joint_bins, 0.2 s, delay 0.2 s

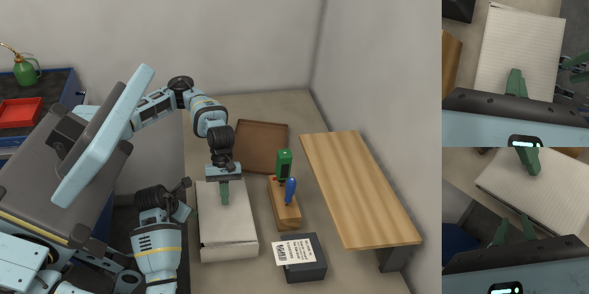R joints 103 7 -69 124 53 -93 43, 394 107 865, 30 49 -82, 86 -51 2, 26. L joints 127 58 -88 117 102 -64 -19, 497 168 862, 13 -49 -86, -97 -25 0, 0. Torso joints 282. Base. Camera 621 -578 1788, -13 73 -68, 99 16 -2

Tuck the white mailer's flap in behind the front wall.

131 157 137 143 129 135 98 70 126 128 127 128 126 130 128 0 128 128 128 128
